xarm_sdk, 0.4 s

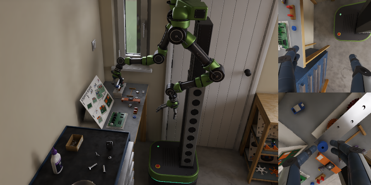R 562 -217 925, -4 -5 -100, -66 -74 6, 35, tips 0 -30 145, 12 22 146, -12 23 146. L 114 201 927, 38 -11 -92, -92 9 -39, 126, tips 0 75 145, 12 -74 147, -12 -74 147. Base. Camera 201 1791 2083, 7 -85 -52, -100 -8 0
right.set_servo_cartesian([562.1, -217.1, 925.0, 176.5, -0.1, -41.8])
right.set_gripper_position(236)
right.move_thumb(0.0, -29.6, 145.1)
right.move_index(11.5, 21.7, 146.3)
right.move_middle(-11.5, 23.3, 146.0)
left.set_servo_cartesian([114.2, 201.1, 926.7, -157.0, -3.7, -96.9])
left.set_gripper_position(850)
left.move_thumb(0.0, 75.2, 145.4)
left.move_index(11.5, -74.1, 146.5)
left.move_middle(-11.5, -74.1, 146.5)
base.move(0.0, 0.0, 0.0)

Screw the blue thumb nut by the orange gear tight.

right.set_servo_cartesian([563.8, -215.1, 927.3, 177.4, 0.2, 22.3])
right.set_gripper_position(250)
right.move_thumb(0.0, -28.6, 145.1)
right.move_index(11.5, 26.2, 146.3)
right.move_middle(-11.5, 26.2, 146.0)
left.set_servo_cartesian([114.1, 201.1, 926.5, -157.0, -3.7, -96.9])
base.move(0.0, -0.1, 0.0)
